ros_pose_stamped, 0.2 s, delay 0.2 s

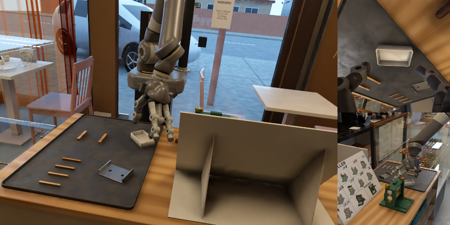R 520 78 70, 21 -23 -95, 73 68 0, 96, tips 0 -61 176, 30 125 157, 0 59 178, -30 125 157. Base. Camera 1291 245 464, -91 -10 -39, -14 99 9
pose: {position: {x: 0.5205, y: 0.0776, z: 0.0695}, orientation: {x: 0.396, y: 0.905, z: -0.063, w: 0.142}}
gripper: {position: 0.0964}
thumb: {thumb_x: 0.0000, thumb_y: -0.0609, thumb_z: 0.1757}
index: {index_x: 0.0303, index_y: 0.1249, index_z: 0.1566}
middle: {middle_x: 0.0000, middle_y: 0.0589, middle_z: 0.1778}
ring: {ring_x: -0.0303, ring_y: 0.1246, ring_z: 0.1569}
base: {forward: 0.0000, left: 0.0000, turn_left: 0.000}

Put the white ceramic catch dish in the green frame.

pose: {position: {x: 0.5204, y: 0.0771, z: 0.0614}, orientation: {x: 0.396, y: 0.905, z: -0.064, w: 0.142}}
gripper: {position: 0.1023}
thumb: {thumb_x: 0.0000, thumb_y: -0.0639, thumb_z: 0.1757}
index: {index_x: 0.0303, index_y: 0.1247, index_z: 0.1567}
middle: {middle_x: 0.0000, middle_y: 0.0619, middle_z: 0.1778}
ring: {ring_x: -0.0303, ring_y: 0.1241, ring_z: 0.1574}
base: {forward: -0.0001, left: 0.0000, turn_left: 0.000}
